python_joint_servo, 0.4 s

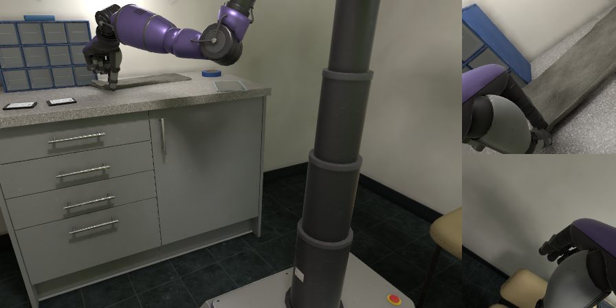R joints 70 5 -66 109 34 -114 77, 659 81 1328, 0 0 -100, 100 0 0, 168, tips 26 -18 216, 37 182 218, 7 183 219, -22 184 213, -49 181 180. L joints -21 0 129 91 39 -65 -31, -455 928 946, -3 13 -99, 15 -98 -13, 0, tips 26 -68 218, 29 -95 221, 11 -79 110, -18 -76 98, -39 -73 89. Torso joints 759. Camera -663 -636 1231, 43 82 -39, 89 -46 0
right.servo_j([1.215, 0.089, -1.151, 1.897, 0.596, -1.993, 1.350])
right.gripper.move(0.168)
right.move_thumb(0.026, -0.018, 0.216)
right.move_index(0.037, 0.182, 0.218)
right.move_middle(0.007, 0.183, 0.219)
right.move_ring(-0.022, 0.184, 0.213)
right.move_little(-0.049, 0.181, 0.180)
left.servo_j([-0.372, -0.004, 2.259, 1.586, 0.679, -1.136, -0.534])
left.gripper.move(0.000)
left.move_thumb(0.026, -0.068, 0.218)
left.move_index(0.029, -0.095, 0.221)
left.move_middle(0.011, -0.079, 0.110)
left.move_ring(-0.018, -0.076, 0.098)
left.move_little(-0.039, -0.073, 0.089)
torso.move(0.759)

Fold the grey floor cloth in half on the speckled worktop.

right.servo_j([1.213, 0.093, -1.149, 1.900, 0.596, -1.992, 1.350])
left.servo_j([-0.373, -0.019, 2.259, 1.601, 0.676, -1.162, -0.523])
left.move_thumb(0.030, -0.103, 0.204)
left.move_index(0.036, -0.053, 0.204)
left.move_middle(0.011, -0.078, 0.110)
left.move_little(-0.038, -0.073, 0.089)
